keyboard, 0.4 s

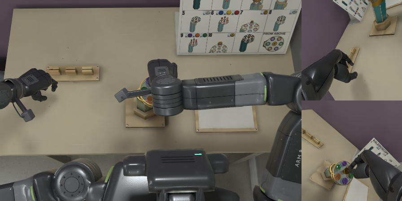R 18 838 319, 0 100 0, -7 0 100, 0, tips 12 46 122, 17 50 125, 6 45 63, -10 43 56, -22 42 51. L -328 963 333, -1 100 0, -66 -1 -76, 13, tips 15 -27 125, 15 -67 125, 7 -44 74, -10 -40 66, -21 -39 60. Base. Camera 1091, 1 95 31, 100 -1 0

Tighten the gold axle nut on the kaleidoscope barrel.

R> d2 s2 q13 L> x1
